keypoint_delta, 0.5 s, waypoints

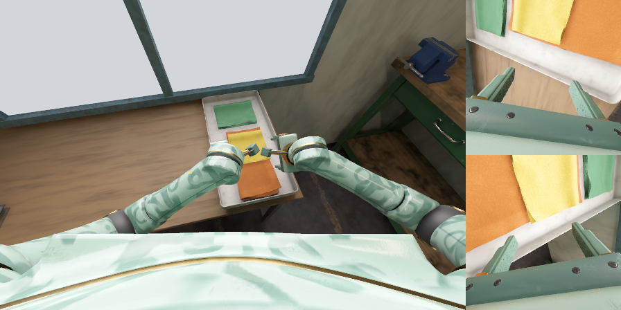R 157 533 317, -13 84 53, -17 -54 82, 90. L -36 497 263, -8 87 49, 18 50 -85, 90. Base. Head 0 60. Camera 1408, 0 87 50, 100 0 0

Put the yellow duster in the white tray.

R503499477498498518499485509 L475495494499501504498490508 B500500500 E500498
